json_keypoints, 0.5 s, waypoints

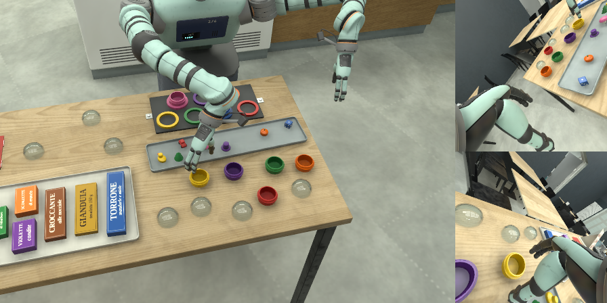R 749 -118 874, -2 0 -100, 63 -78 -1, 71, tips 12 -3 104, 18 81 106, 3 81 105. L 599 340 931, 0 0 -100, -96 27 0, 71, tips 13 3 105, 17 -81 106, 3 -81 105. Base. Camera 1516 -266 1822, -63 18 -76, 24 97 3
{"right": {"points": [751.0, -118.2, 994.0, 720.2, -82.6, 874.6, 777.6, -153.5, 873.5], "thumb": [12.4, -3.0, 104.3], "index": [17.9, 80.7, 105.5], "middle": [3.1, 81.0, 105.4]}, "left": {"points": [599.2, 339.9, 1050.8, 555.4, 352.3, 930.8, 643.2, 328.0, 930.9], "thumb": [12.7, 2.8, 104.7], "index": [17.5, -80.7, 105.6], "middle": [3.0, -81.2, 105.4]}, "base": [0.0, 0.0, 0.000]}

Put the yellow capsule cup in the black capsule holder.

{"right": {"points": [765.3, -124.2, 976.8, 736.4, -89.1, 856.8, 794.7, -159.2, 856.9], "thumb": [12.4, -2.9, 104.4], "index": [17.9, 80.5, 105.5], "middle": [3.1, 81.2, 105.4]}, "left": {"points": [598.6, 339.8, 1051.3, 554.6, 352.1, 931.3, 642.8, 327.7, 931.3], "thumb": [12.7, 3.4, 104.6], "index": [17.4, -80.9, 105.5], "middle": [3.0, -81.7, 105.3]}, "base": [-0.1, 0.0, 0.000]}
